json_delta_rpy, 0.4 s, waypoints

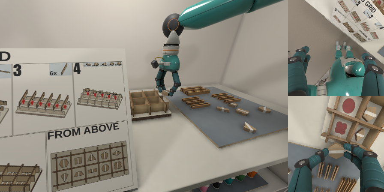R 388 -432 98, 0 0 -100, 98 -22 0, 35, tips 0 -26 146, 12 26 146, -12 26 146. L 338 154 454, 0 0 -100, 0 -100 0, 126, tips 0 75 145, 12 -74 147, -12 -74 147. Base. Head -46 25. Camera 171 -66 265, 63 -65 -42, -72 -70 0

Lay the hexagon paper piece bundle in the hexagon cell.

{"right": {"position": {"x": 116.3, "y": 85.3, "z": 3.2}, "rotation": {"roll": -0.1, "pitch": -0.2, "yaw": -8.3}, "grip": 0.16, "thumb": {"thumb_x": 0.0, "thumb_y": 2.8, "thumb_z": -0.5}, "index": {"index_x": 0.0, "index_y": -1.9, "index_z": -0.5}, "middle": {"middle_x": 0.0, "middle_y": -1.9, "middle_z": 0.2}}, "left": {"position": {"x": 0.1, "y": 0.3, "z": 0.1}}, "head": {"pan": 0.1, "tilt": 0.0}}
